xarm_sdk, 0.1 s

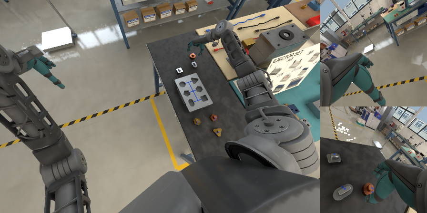R 560 -604 66, -1 0 -100, 91 41 -1, 67, tips 15 8 125, 23 93 125, 6 87 125, -10 40 66. L 642 154 328, 0 0 -100, -100 0 0, 96, tips 15 12 123, 21 -106 124, 4 -106 125, -13 -107 122. Base. Camera 202 -31 685, 25 -18 -95, -59 -81 0
right.set_servo_cartesian([559.8, -604.4, 65.6, -179.7, -0.1, 114.0])
right.set_gripper_position(589)
right.move_thumb(14.8, 8.4, 124.5)
right.move_index(23.3, 92.5, 125.4)
right.move_middle(6.0, 87.4, 125.2)
right.move_ring(-9.8, 39.7, 66.0)
left.set_servo_cartesian([641.8, 153.7, 327.6, -180.0, 0.0, -90.0])
left.set_gripper_position(850)
left.move_thumb(15.1, 12.0, 123.1)
left.move_index(21.1, -105.7, 124.2)
left.move_middle(4.0, -106.2, 125.3)
left.move_ring(-12.5, -106.9, 121.5)
base.move(0.0, 0.0, 0.0)

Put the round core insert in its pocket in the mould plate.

right.set_servo_cartesian([562.5, -607.6, 63.6, -179.7, 0.0, 114.0])
right.set_gripper_position(424)
right.move_thumb(14.8, 18.4, 124.5)
right.move_index(23.3, 80.5, 125.4)
right.move_middle(6.0, 75.4, 125.2)
right.move_ring(-9.8, 39.4, 66.0)
base.move(0.0, -0.1, 0.0)
